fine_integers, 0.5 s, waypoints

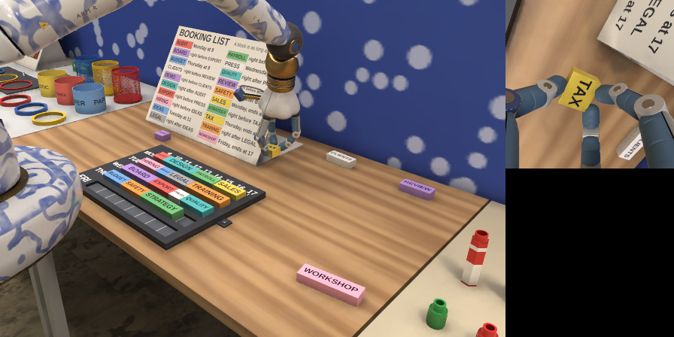R 675 -68 77, 12 16 -98, 99 -1 12, 25, tips 0 -34 147, 12 8 147, -11 8 146. Base. Camera -108 -722 514, 66 61 -44, 68 -73 1
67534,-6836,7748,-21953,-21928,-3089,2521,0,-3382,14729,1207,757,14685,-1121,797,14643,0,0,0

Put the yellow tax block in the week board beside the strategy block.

48484,-9080,8382,-21943,-21669,-2892,1130,0,-2392,14441,1135,220,14561,-952,137,14453,2,-3,0
